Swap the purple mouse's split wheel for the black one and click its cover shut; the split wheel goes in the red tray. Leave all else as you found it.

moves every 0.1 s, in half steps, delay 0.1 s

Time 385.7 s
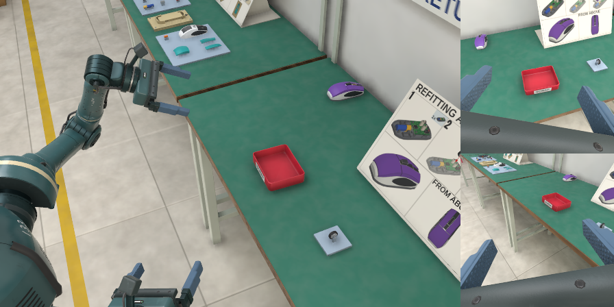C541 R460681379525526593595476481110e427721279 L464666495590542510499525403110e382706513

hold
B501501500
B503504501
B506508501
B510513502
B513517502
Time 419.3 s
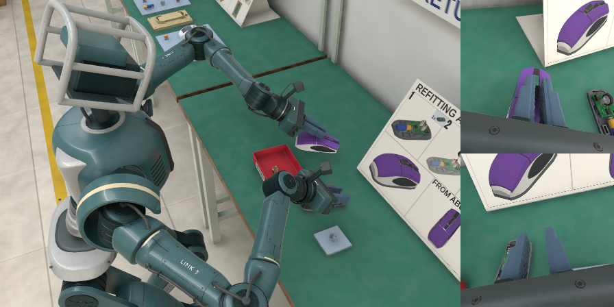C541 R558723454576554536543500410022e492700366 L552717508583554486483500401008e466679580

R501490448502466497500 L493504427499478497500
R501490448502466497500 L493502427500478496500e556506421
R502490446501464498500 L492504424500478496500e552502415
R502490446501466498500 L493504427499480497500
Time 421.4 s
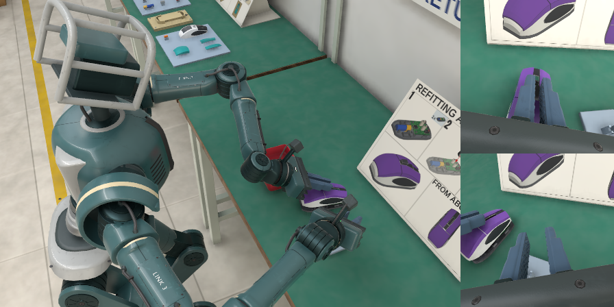C541 R559718433555550568578500437022e473691346 L551726469588547511512500401008e489684534

hold
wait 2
L499502502
L499506502500502500500e501490503
L499508502e500484496
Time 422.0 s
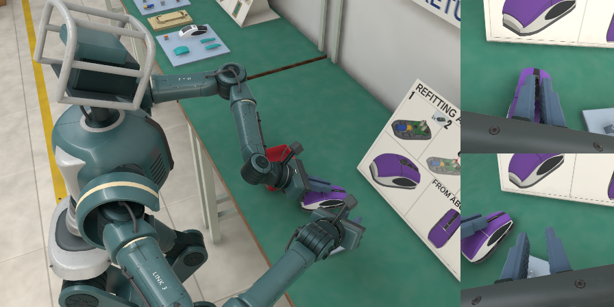C541 R559718433555549568578500437022e473691346 L551728469588547511512500401008e489685534

L500508500e500482496
L500510500
L502510501
L500510500
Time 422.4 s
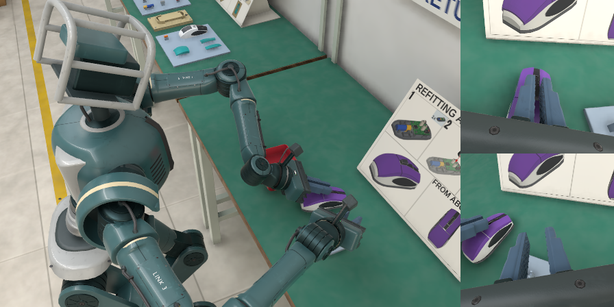C541 R559718433555549568578500437022e473691346 L551730469588547510512501401008e489682534

L500512500
L500512500
hold
hold
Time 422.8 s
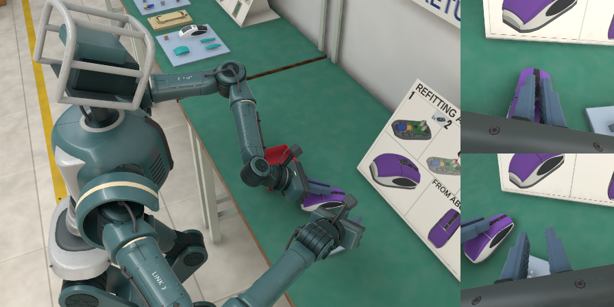C541 R559718433555549568578500437022e473691346 L551730469588546510512500401008e489683533

L500506500
L500500500
L500494500
L500490500
L500490500
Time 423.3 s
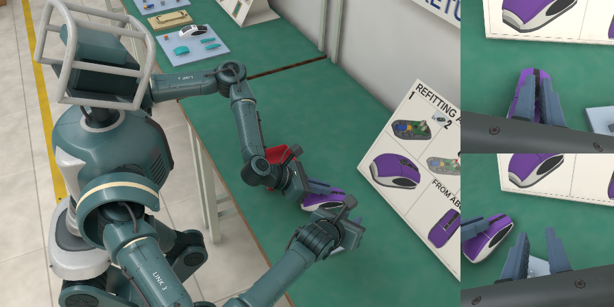C541 R559718433555550568578500437022e473691346 L551730469588547510512501401008e489682534

hold
hold
L500478500
L499456502
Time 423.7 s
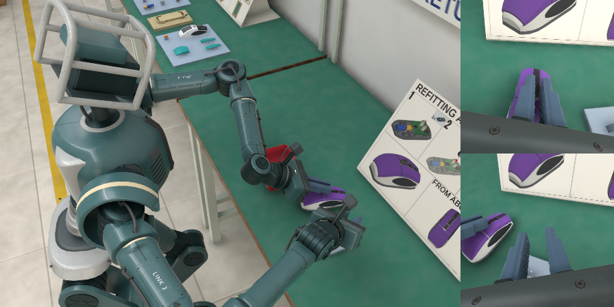C541 R559718433555549568578500437022e473691346 L551729469588547510511500401008e489682534

L502442505
L506444515
L513460542500498500500
L522478572e486480558
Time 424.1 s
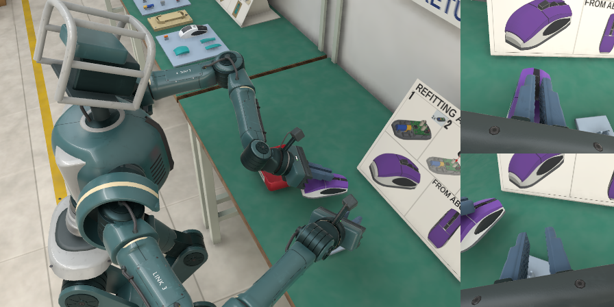C541 R559718433555549568578500437022e473691346 L551717471588547510511500401008e488676536

L529492592500496500500e481486572
L531498600500496500500e477494574
L533500601501496498500e473496572
L533500601501496498500
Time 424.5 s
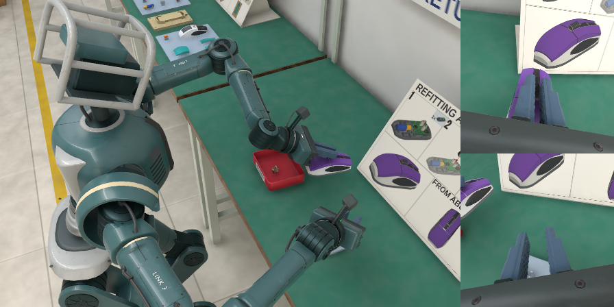C541 R559718433555549568578500437022e473691346 L557716491587547513514500401008e485674550

L532500603500496500500
L532498603
L532500603500496500500e466502557
L530500602e465498551
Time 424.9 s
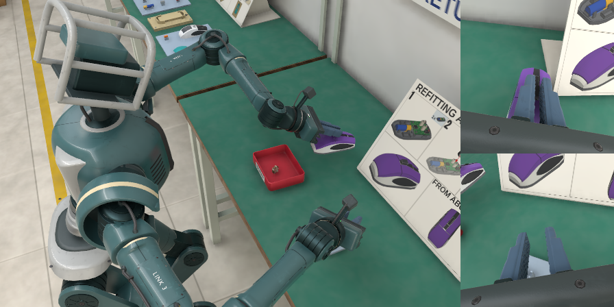C541 R559718433555549568578500437022e473691346 L564716513587547515516500401008e478674565

L531498600500496500500e468502544
L532500603e468504542
L532500603501496498500e472504535
L530500602e474504529
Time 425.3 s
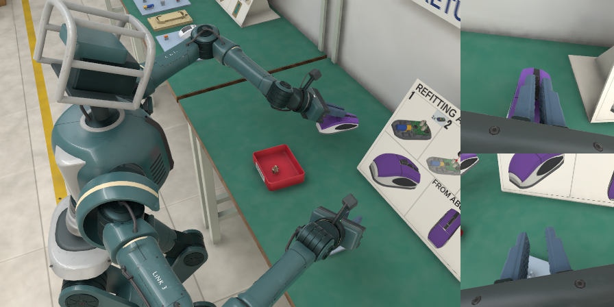C541 R559718433555549568578500437022e473691346 L571716535587547517519500402008e471674574

L531498600500498500500e476504526
L530500602500498500500e478504522
L530502602500496500500e485500515
L530500602
